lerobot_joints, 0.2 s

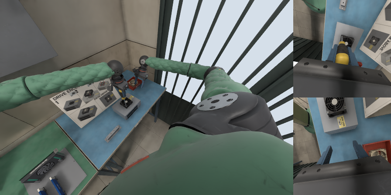R joints 38 64 -46 104 93 -82 -76, 680 -401 164, -11 41 -91, 96 28 1, 66. L joints 84 10 -95 107 83 -86 -155, 587 -202 254, -1 0 -100, 95 31 -1, 29. Torso joints 876. Base. Head -38 50. Camera 124 -54 770, 50 -39 -77, -62 -79 0
{"right_j1.pos": 37.9, "right_j2.pos": 63.9, "right_j3.pos": -46.4, "right_j4.pos": 104.2, "right_j5.pos": 92.8, "right_j6.pos": -82.4, "right_j7.pos": -76.3, "right_grip.pos": 60, "left_j1.pos": 84.3, "left_j2.pos": 10.1, "left_j3.pos": -95.1, "left_j4.pos": 107.0, "left_j5.pos": 82.9, "left_j6.pos": -85.8, "left_j7.pos": -154.8, "left_grip.pos": 26, "t1.pos": 876.0, "forward.pos": 0.0, "left.pos": 0.0, "turn_left.pos": 0.0, "pan.pos": -38.1, "tilt.pos": 49.9}

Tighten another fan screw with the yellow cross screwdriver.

{"right_j1.pos": 37.8, "right_j2.pos": 64.0, "right_j3.pos": -46.4, "right_j4.pos": 104.4, "right_j5.pos": 92.8, "right_j6.pos": -82.3, "right_j7.pos": -76.3, "right_grip.pos": 60, "left_j1.pos": 84.3, "left_j2.pos": 10.2, "left_j3.pos": -95.1, "left_j4.pos": 107.2, "left_j5.pos": 82.6, "left_j6.pos": -85.6, "left_j7.pos": -154.5, "left_grip.pos": 0, "t1.pos": 875.9, "forward.pos": 0.0, "left.pos": -0.1, "turn_left.pos": 0.0, "pan.pos": -38.0, "tilt.pos": 49.9}
